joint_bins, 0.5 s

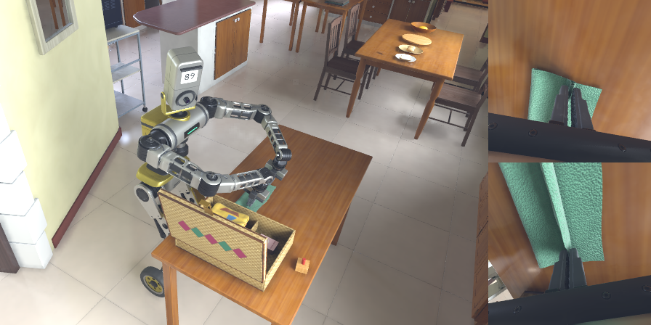R joints 76 -1 -95 62 -86 87 -27, 420 49 28, -28 0 -96, 96 0 -28, 3. L joints 76 46 -94 87 -89 87 131, 426 251 28, -27 0 -96, 96 0 -27, 7. Torso joints 385. Base. Camera 967 -1192 1287, -35 72 -60, 87 49 8

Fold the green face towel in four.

128 128 128 127 128 128 127 8 128 127 128 127 128 128 128 13 128 128 128 128
